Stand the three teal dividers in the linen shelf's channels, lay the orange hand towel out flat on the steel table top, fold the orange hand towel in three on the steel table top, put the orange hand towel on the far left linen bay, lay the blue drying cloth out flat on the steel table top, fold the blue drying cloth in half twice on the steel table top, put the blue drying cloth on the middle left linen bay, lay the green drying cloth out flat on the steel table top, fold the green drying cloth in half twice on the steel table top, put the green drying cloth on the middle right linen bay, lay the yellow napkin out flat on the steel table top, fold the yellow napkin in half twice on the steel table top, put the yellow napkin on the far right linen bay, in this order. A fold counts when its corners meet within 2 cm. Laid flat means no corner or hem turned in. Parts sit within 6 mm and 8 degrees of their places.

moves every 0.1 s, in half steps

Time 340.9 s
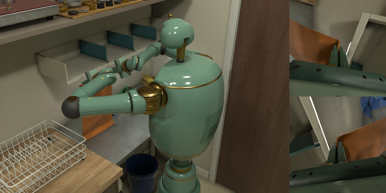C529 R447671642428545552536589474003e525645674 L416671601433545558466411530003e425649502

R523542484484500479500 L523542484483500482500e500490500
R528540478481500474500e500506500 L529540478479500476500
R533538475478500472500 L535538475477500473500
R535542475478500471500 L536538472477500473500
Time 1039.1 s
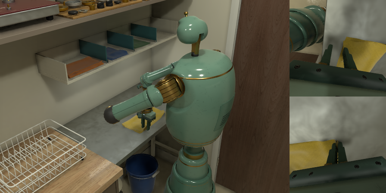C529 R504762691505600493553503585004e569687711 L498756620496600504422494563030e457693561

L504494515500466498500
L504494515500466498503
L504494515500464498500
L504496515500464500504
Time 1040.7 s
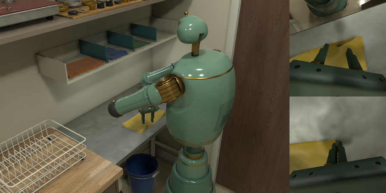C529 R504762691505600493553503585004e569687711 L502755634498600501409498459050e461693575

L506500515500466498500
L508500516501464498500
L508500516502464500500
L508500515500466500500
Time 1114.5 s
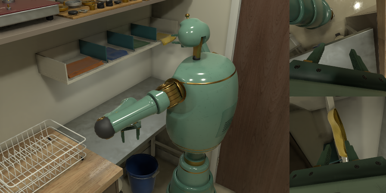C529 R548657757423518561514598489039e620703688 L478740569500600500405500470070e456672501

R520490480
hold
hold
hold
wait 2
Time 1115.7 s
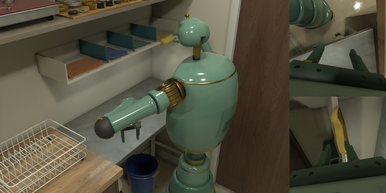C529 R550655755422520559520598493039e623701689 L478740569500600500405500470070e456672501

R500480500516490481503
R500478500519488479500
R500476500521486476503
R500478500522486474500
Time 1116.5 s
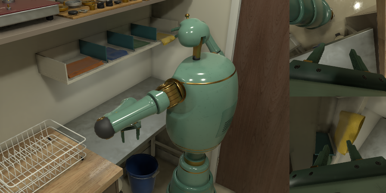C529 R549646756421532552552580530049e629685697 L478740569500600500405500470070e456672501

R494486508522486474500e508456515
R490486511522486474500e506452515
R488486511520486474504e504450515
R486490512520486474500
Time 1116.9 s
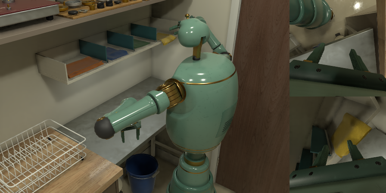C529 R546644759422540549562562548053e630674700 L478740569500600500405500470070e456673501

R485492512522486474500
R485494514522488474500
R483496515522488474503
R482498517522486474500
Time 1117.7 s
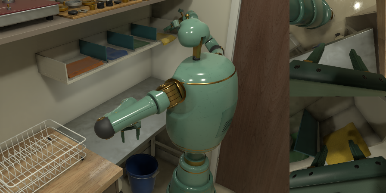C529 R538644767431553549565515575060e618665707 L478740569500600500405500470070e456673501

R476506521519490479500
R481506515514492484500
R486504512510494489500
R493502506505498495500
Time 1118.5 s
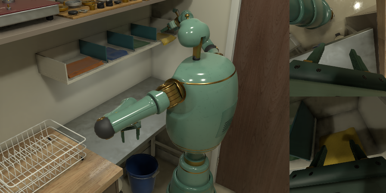C529 R533646770435556551561500579064e609665708 L478740569500600500405500470070e456673501

R495508503
R493512504
R493514504
R493518504500500500505
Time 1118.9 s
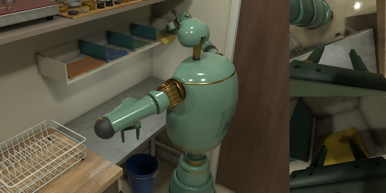C529 R532648771435556551561500579069e609666708 L478740569500600500405500470070e456673501

R493518506
R495518505
R497518503
R496518501
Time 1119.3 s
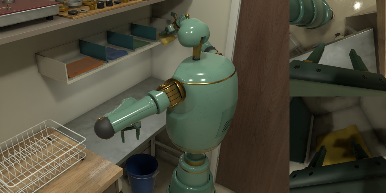C529 R531652772435556551561500579069e609668708 L477740569500600500405500470070e456673501

R496516501
R499514502500500500504
R499512502
R498508500500500500497
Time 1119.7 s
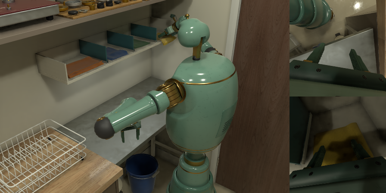C529 R530656773435556551561500579073e609669708 L478740569500600500405500470070e456673501

hold
hold
R502500500
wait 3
R498498500
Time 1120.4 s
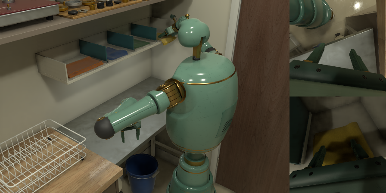C529 R530656773435556551561500579070e609670708 L478740569500600500405500470070e456673501

R495498503
R491500506
R490500509
R488498511
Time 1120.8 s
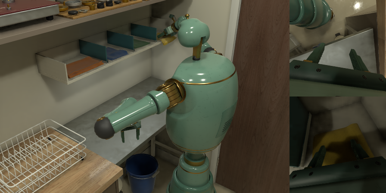C529 R528656774435556551561500579070e607670708 L477740569500600500405500470070e456673501

R486498512
R486498512
R486498512
R489498513
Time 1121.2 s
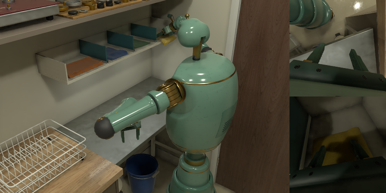C529 R525656777435556550561500579070e602669709 L477740569500600500405500470070e456673501

R487498514
R486498512
R486498510
R486500510
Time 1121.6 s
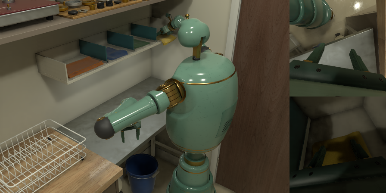C529 R522656779435556550561500579070e598668709 L477740569500600500405500470070e456673501

R486500512
R487500514
R487498514
R486498512
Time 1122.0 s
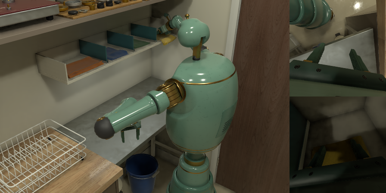C529 R519656782435556550561500579070e593666709 L477740569500600500405500470070e456673501

R486498510
R490498511
R490500509
R493498506
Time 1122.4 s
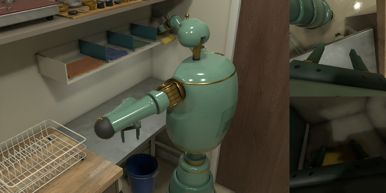C529 R516656785434556550561500579070e589664709 L477740569500600500405500470070e456673501

R495498505
hold
hold
hold
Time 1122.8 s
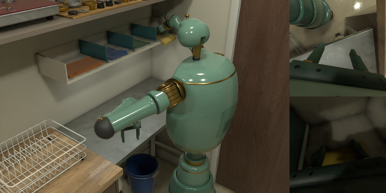C529 R515656786435556551561500579070e588664709 L477740569500600500405500470070e456673501

R501492498
R501486498
R503480497
R507476494
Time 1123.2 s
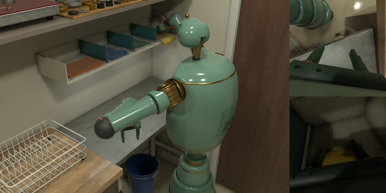C529 R516653785435556551561500579070e588663709 L477740569500600500405500470070e456673501

R512474489
R518472483
R522476480
R523480478
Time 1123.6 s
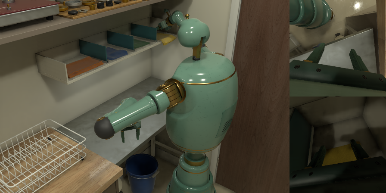C529 R519648782435556551561500579070e591662709 L477740569500600500405500470070e456673501

R523484476
R523486476
R521486476
R521486476
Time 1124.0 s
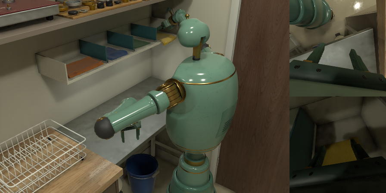C529 R524644776435556551561500579070e596662710 L478740569500600500405500470070e456673501

R522490474
R523492476500500500500
R523494476e522508498
R519496479
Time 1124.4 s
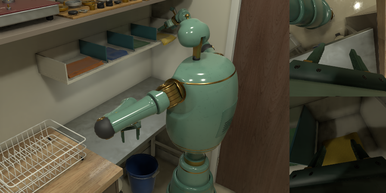C529 R529643771435556551562500579070e602664709 L478740569500600500405500470070e456673501

R516498483
R513498486
hold
hold
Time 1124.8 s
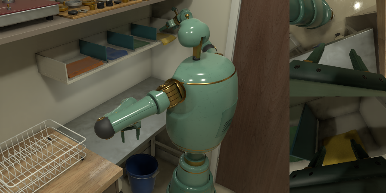C529 R532643769435556551562500579070e606664709 L478740569500600500405500470070e456673501

hold
R500504500
R500508502
R501512504
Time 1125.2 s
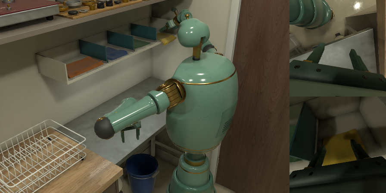C529 R531644769435556551561500579070e606665709 L478740569500600500405500470070e456673501

R500516506
R500520506
R500522506
R498520507
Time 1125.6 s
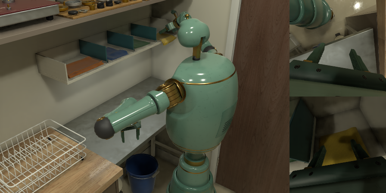C529 R531649771435556551561500579070e607667708 L478740569500600500405500470070e456673501

R498522507
R497522505
R497522503
R499520502
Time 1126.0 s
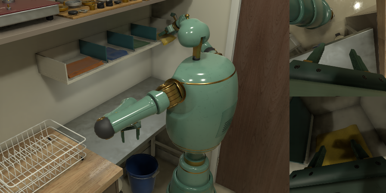C529 R530654772435556551561500579070e608669708 L478740569500600500405500470070e456673501

R499520502
R500516500
R500512500
hold
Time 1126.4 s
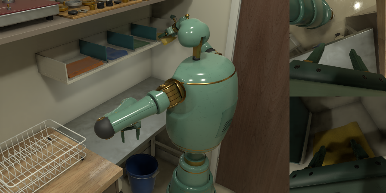C529 R530656772434556551561500579070e609671707 L478740569500600500405500470070e456673501

hold
hold
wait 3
R499502502
R497502503
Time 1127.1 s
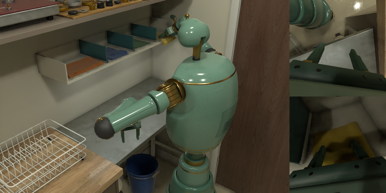C529 R530656772434556551561500579070e609671707 L478740569500600500405500470070e456673501

R495502505
R494502508
R490502511
R488502511
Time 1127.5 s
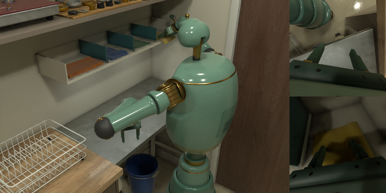C529 R529656774434556551561500579070e607671708 L478740569500600500405500470070e456673501

R490502509
R492502508
R493502506
R495504505
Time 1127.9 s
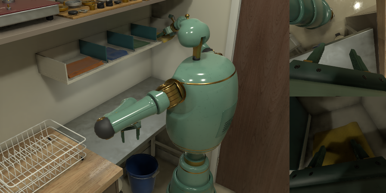C529 R527656775434556551561500579070e604670708 L478740569500600500405500470070e456673501

hold
hold
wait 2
R497502503
R493502506
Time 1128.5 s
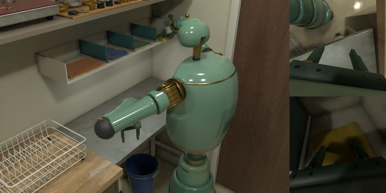C529 R527656776434556551561500579070e603670708 L478740569500600500405500470070e456673501

R490504509
R488504511
R487502514
R483502515
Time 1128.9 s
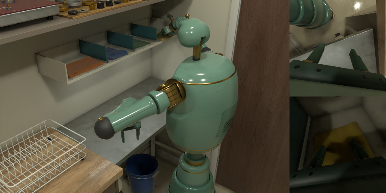C529 R524656778434556551561500579070e600670708 L478740569500600500405500470070e456673501

R482502517
R484502517
R485502514
R483502515
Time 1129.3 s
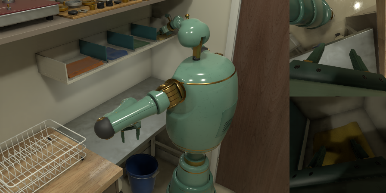C529 R521656781434556551561500579070e595668709 L478740569500600500405500470070e456673501

R483502515
R485502512
R486502512
R486502512
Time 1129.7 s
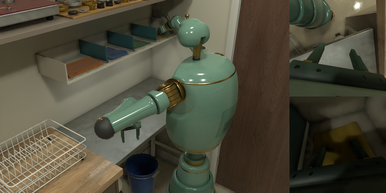C529 R518656784434556551561500579070e591666709 L478740569500600500405500470070e456673501

R488502511
R492502508
hold
hold
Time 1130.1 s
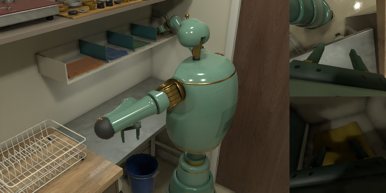C529 R516656785434556551561500579070e588665709 L478740569500600500405500470070e456673501

hold
R500496500
R500488500500500500504
R501482498
R505478495
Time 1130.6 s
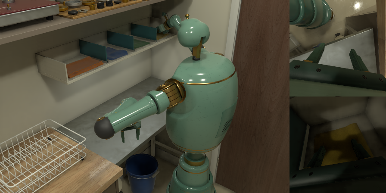C529 R516655785434556551561500579074e588664709 L477740569500600500405500470070e456673501

R510474489
R514476484500500500504
R521478478
R525482475500500500504
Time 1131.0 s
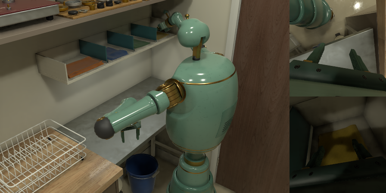C529 R519650782435556551562500579078e591663709 L477740569500600500405500470070e456673501

R522486474
R521492476500500500503
R519494477
R518494475500498500504
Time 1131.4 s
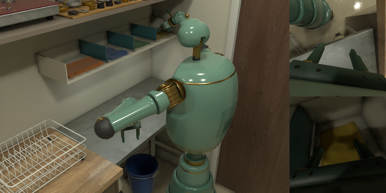C529 R523648777435555552562500579085e597665709 L477740569500600500405500470070e456673501

R520496472
R522498472498500499503
R522498474
R522498474500500500504
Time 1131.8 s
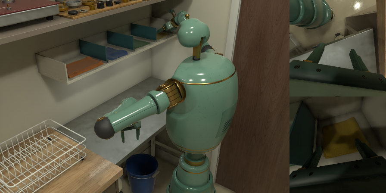C529 R528647771435556551562500579092e604666709 L478740569500600500405500470070e456673501

R522496472
R520496472500498500503e526506495
R518500473
R514500476
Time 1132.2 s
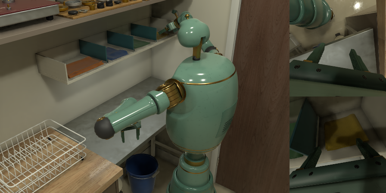C529 R532647765434555551561500579099e610667708 L478740569500600500405500470070e456673501

R513500480
R511498487
R504498493
R501500498498500500504
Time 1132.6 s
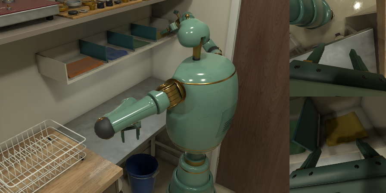C529 R534646762434555551561500579099e614667707 L478740569500600500405500470070e456673501

hold
R500500500500500500497
hold
hold
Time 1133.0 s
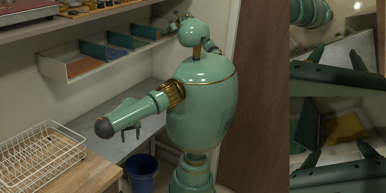C529 R534647762434556551561500579100e614667707 L478740569500600500405500470070e456673501

hold
R505502495
R510504491502500501504
R515506486503500503500
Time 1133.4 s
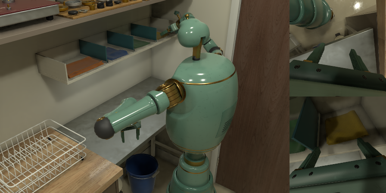C529 R536647761434555551561500579104e616667707 L477740569500600500405500470070e456673501

R520508480503500505503
R521512476504500507500
R520516474506500507503e552508478
R514518476506500507500
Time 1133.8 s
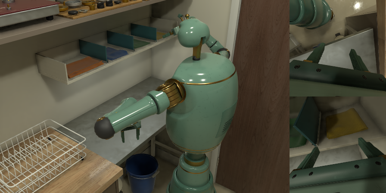C529 R540650756431549554562500579110e627669703 L478740569500600500405500470070e456673501

R509522479506500507500
R508524482506500507500
R508524482506498507500
R506524482506500507500
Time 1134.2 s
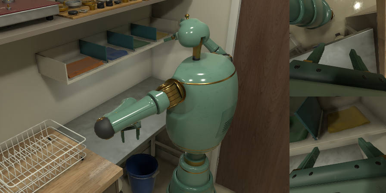C529 R542656752429543555561500579110e631677699 L478740569500600500405500470070e456673501

R506526484506500509500
R504528484506500509500
R502530485506500509500
R501530487506500507500
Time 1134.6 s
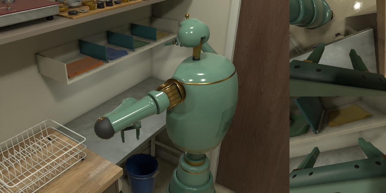C529 R542662748426535557561500579110e630691693 L478740569500600500405500470070e456673501

R499528490504500507500
R496522493503500505500
R495518495503500503500
hold
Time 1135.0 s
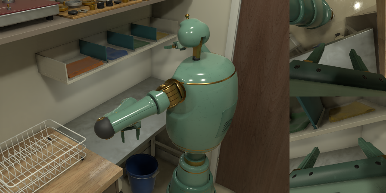C529 R542667747425531558561500579110e629698688 L477740569500600500405500470070e456673501

hold
hold
B497500500
B486500500
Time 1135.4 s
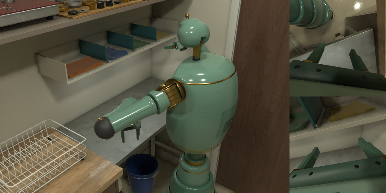C529 R542667747425531558561500579110e629699688 L478741569500600500405500470070e456673501

B472500500
B458500500
B449500500
B444500500
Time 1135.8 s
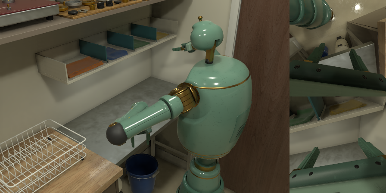C529 R555666736425531558561500579110e642699678 L491740558500600500405500470070e470673490

B443500500
B446500500
B455500500
B467500500
